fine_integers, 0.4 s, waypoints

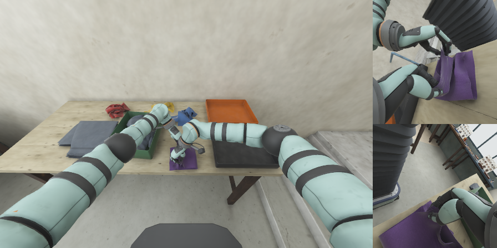R 430 31 862, 5 -15 -99, -34 93 -16, 0, tips 11 33 103, 18 44 105, 3 46 104. L 535 39 863, 5 -15 -99, 67 74 -8, 0, tips 13 -32 105, 17 -44 106, 3 -44 105. Base. Head 0 40. Camera 117 0 1427, 71 0 -70, 0 -100 0
42997,3112,86192,-5419,30566,-2435,0,1055,3345,10325,1817,4387,10471,297,4637,10395,53511,3857,86340,10873,28321,-1838,0,1282,-3235,10463,1689,-4367,10592,319,-4389,10505,0,0,0,-3,6988

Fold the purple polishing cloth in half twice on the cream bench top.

42900,3580,85693,-5657,30434,-2804,0,1401,4138,10031,1743,3759,10220,323,4536,10371,53415,4423,85973,10586,28279,-1767,46,1362,-4565,9988,1646,-3268,10146,367,-4090,10362,-8,1,0,-7,6988
